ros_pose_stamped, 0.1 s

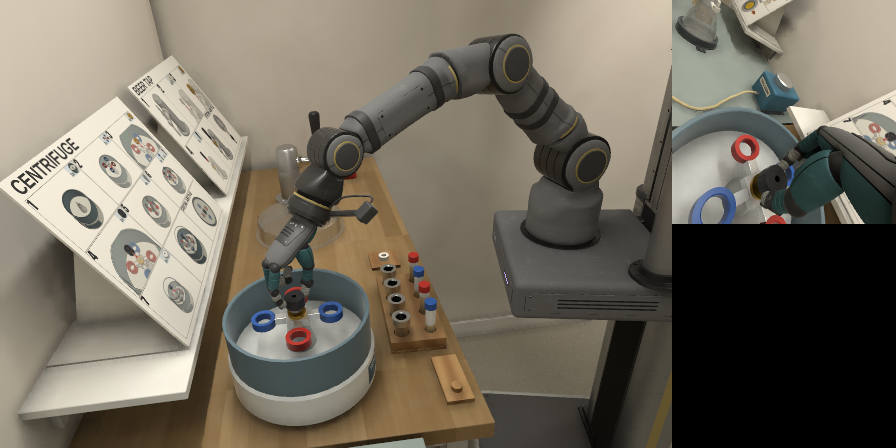R 522 362 148, 0 0 -100, 71 71 0, 16, tips 11 19 105, 13 58 106, 6 38 58. Base. Camera 339 905 563, 17 -87 -47, -99 -15 -9
pose: {position: {x: 0.5216, y: 0.3618, z: 0.1481}, orientation: {x: 0.382, y: 0.924, z: 0.000, w: 0.000}}
gripper: {position: 0.0162}
thumb: {thumb_x: 0.0115, thumb_y: 0.0190, thumb_z: 0.1050}
index: {index_x: 0.0127, index_y: 0.0578, index_z: 0.1055}
middle: {middle_x: 0.0057, middle_y: 0.0376, middle_z: 0.0581}
base: {forward: 0.0000, left: 0.0000, turn_left: 0.000}

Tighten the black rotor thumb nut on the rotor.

pose: {position: {x: 0.5214, y: 0.3619, z: 0.1483}, orientation: {x: 0.382, y: 0.924, z: 0.000, w: 0.001}}
gripper: {position: 0.0207}
thumb: {thumb_x: 0.0075, thumb_y: 0.0159, thumb_z: 0.1050}
index: {index_x: 0.0167, index_y: 0.0608, index_z: 0.1055}
middle: {middle_x: 0.0057, middle_y: 0.0376, middle_z: 0.0574}
base: {forward: 0.0000, left: 0.0001, turn_left: 0.000}
